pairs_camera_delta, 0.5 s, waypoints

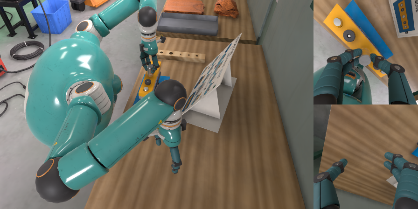R 34 147 657, 1 71 70, -33 -66 67, 86, tips 0 -52 145, 12 51 147, -12 51 147. L -27 -160 984, 3 70 72, 58 57 -58, 16, tips 0 17 145, 12 -16 146, -12 -16 146. Base. Camera 784, -1 -70 -71

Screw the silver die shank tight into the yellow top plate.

R: position x=+0 y=+0 z=+0 grip=+1 thumb thumb_x=+0 thumb_y=+0 thumb_z=+0 index index_x=+0 index_y=+0 index_z=+0 middle middle_x=+0 middle_y=+0 middle_z=+0 | L: position x=-3 y=-1 z=+0 rotation rx=+1.2 ry=+47.5 rz=+47.8 grip=-14 thumb thumb_x=+0 thumb_y=-32 thumb_z=-18 index index_x=+0 index_y=+25 index_z=-11 middle middle_x=+0 middle_y=+25 middle_z=-12 | base forward=+0 left=+0 turn_left=+0.0
